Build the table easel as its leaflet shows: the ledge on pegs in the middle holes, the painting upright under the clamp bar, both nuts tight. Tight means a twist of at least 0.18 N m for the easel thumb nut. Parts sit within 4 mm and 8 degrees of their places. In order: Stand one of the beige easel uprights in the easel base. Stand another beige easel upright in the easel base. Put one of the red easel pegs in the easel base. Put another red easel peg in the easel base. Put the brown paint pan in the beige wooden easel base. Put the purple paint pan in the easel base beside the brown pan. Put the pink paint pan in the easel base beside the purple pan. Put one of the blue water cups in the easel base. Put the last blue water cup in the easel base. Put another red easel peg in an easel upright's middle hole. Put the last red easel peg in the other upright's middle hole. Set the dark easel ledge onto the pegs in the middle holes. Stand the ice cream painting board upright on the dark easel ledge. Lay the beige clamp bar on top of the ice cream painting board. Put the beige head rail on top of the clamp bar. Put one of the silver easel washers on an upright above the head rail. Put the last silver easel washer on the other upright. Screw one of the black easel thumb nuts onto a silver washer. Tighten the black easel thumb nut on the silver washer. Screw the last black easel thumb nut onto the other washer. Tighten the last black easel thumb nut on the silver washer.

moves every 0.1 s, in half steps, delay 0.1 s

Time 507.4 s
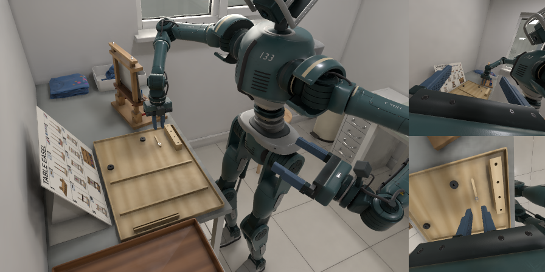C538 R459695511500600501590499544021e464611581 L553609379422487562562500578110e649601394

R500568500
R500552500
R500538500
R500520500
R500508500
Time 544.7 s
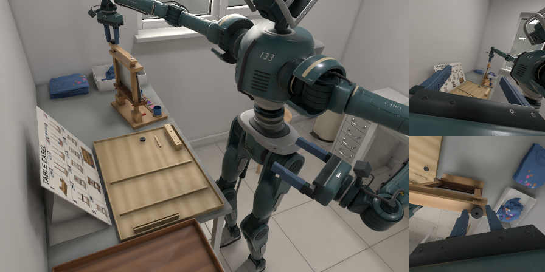C538 R401632590500600499409500542038e472598593 L553609379423487562562500578110e649600394

R500500500500438500500
R500500500500438500500
R500500500500436500500
R500500500500436500500
R500500500500436500500
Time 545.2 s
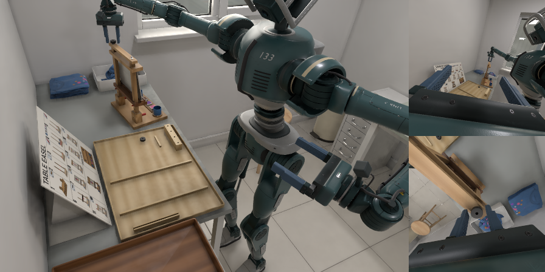C538 R402632591500600499401500485038e472598593 L553609379423487562562500578110e649600394

R500500500500436500500
R498500500500436500500
R498500500500436500500
R500500500500436500500
R502500500500436500500
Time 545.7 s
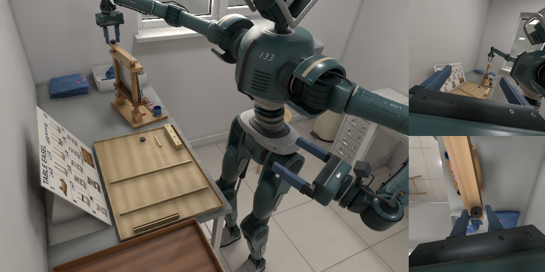C538 R401632592501600499426500433038e472598592 L553609379423487562562500578110e649600394

R502500502500438500500
R500500502500438500500
R500500500500436500500
R500500498500436500500
R500500500500436500500
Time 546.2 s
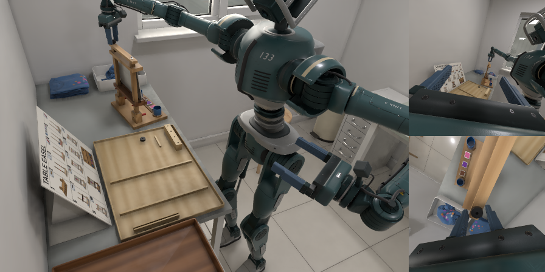C538 R401632592501600500474500403038e472598592 L553609379423487562562500578110e649600394

R500500500500436500500
R498500500498436500500
R498500500498436500500
R500500500500436502500
R502500500500436502500
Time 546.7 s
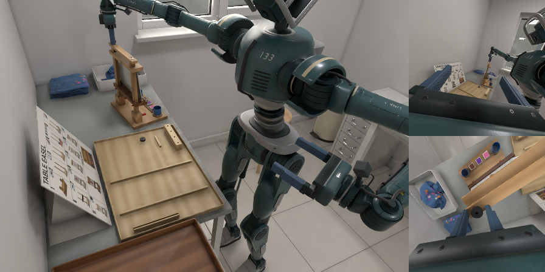C538 R400632592501600500532500405038e472598592 L553609379423487562562500578110e649600394

R502500500500442500500
R500500500500466500500
R498500500500488500500
hold
hold
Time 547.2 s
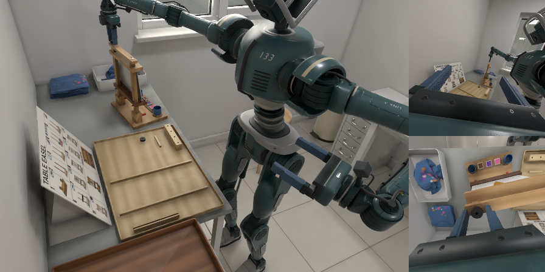C538 R399632592501600500561500421038e473598593 L553609379423487562562500578110e649600394

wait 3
R500500500500500500496
hold
R500500500500500500496
hold
R500500500500500500496
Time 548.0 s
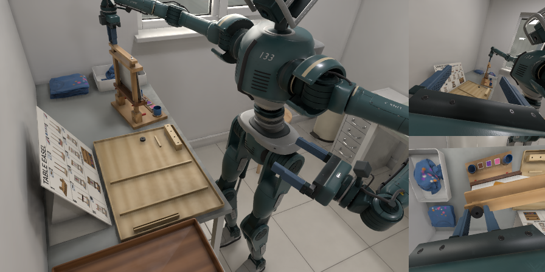C538 R399632592501600500561500421030e473598593 L553609379423487562562500578110e649600394

hold
R500500500500500500496
hold
R500500500500500500496
hold
R500500500500500500496
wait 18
R500500500500508500500
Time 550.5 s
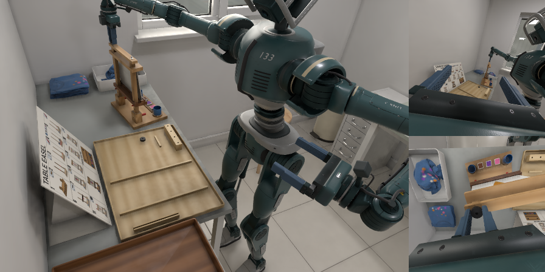C538 R399632592501600500561500421024e473598593 L553609379423487562562500578110e649600394

R500500500500536500500
R500500500500566500500
R500500500500580500500
R500500500500582500500
R500500500500582500500
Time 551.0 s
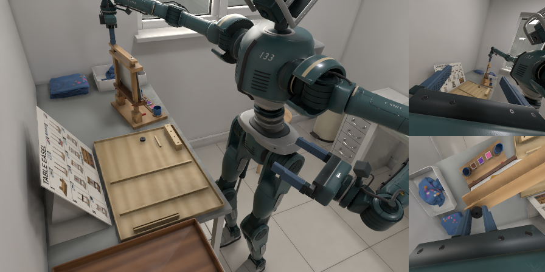C538 R400632592501600500519500402024e472598593 L553609379423487562562500578110e649600394

R500500500500582500500
R500500500500582500500
R500500500500582500500
R500500500500584500500
R500500500500584498500
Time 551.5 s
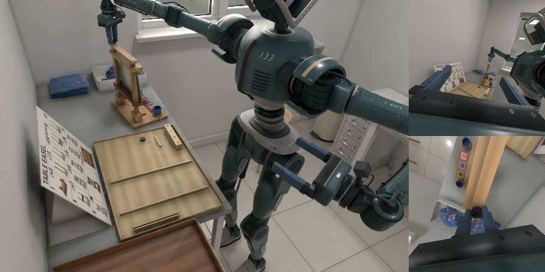C538 R401632592501600499453499411024e472599593 L553609379423487562562500578110e649600394

R500500500500582498500
R500500500500582500500
R502500500500582500500
R502500500500582500500
R500500500500582500500
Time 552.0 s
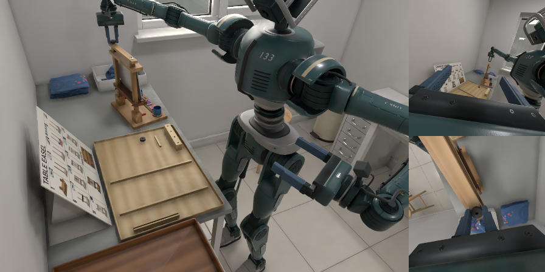C538 R401632591500600498406500467024e472599592 L553609379423487562562500578110e649600394

R500500500500582498500
R500500500500582498500
R500500500500582500500
R500500500500582500500
R500500500500582500500
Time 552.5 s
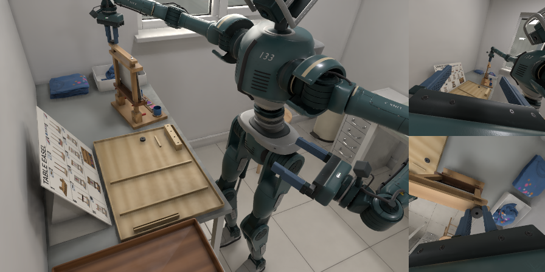C538 R401632590499600499408500540024e472599592 L553609379423487562562500578110e649600394

R500500500500576498500
R500500500500546500500
R500500500500516500500
hold
hold
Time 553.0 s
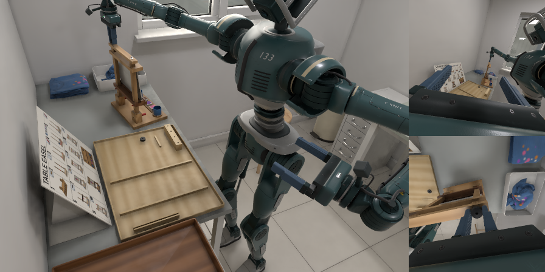C538 R401632590499600499439500579024e472600592 L553609379423487562562500578110e649600394

R500500500500500500514
hold
hold
hold
hold
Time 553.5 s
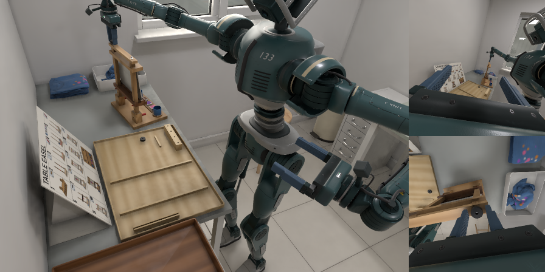C538 R401632590499600499439500579038e472600592 L553609379423487562562500578110e649600394

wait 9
R500500500500494500500
R500500500500472500500
R500500500500450500500
R500500500500438500500
R500500500500436500500
R500500500500436500500
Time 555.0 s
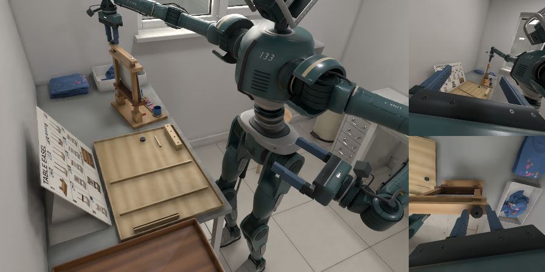C538 R401632590499600499415500552038e472600592 L553609379423487562562500578110e649600394

R500500500500436500500
R500500500500436500500
R500500500500436500500
R500500500500436500500
R500500500500436500500
